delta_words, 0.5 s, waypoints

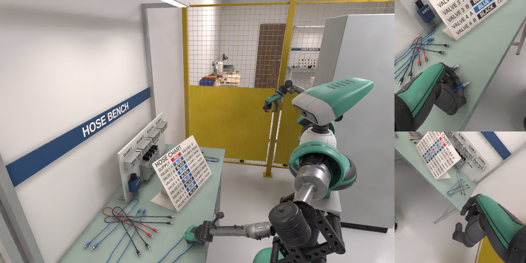R 505 505 1477, 0 100 0, -100 0 0, 10, tips 17 29 106, 17 65 108, 6 43 74, -10 40 66, -22 39 60. L 0 891 752, 15 98 15, 72 0 -69, 0, tips 18 -36 105, 19 -58 107, 6 -45 63, -10 -42 57, -22 -42 51. Base. Camera 886, 0 40 92, 100 1 0

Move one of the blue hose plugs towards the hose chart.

R right 0 open 1t500500500i500500500m500500500r500500500l500500500 L right 1 up 33 away 1t501491495i503512492m500500499r500498499l500499499
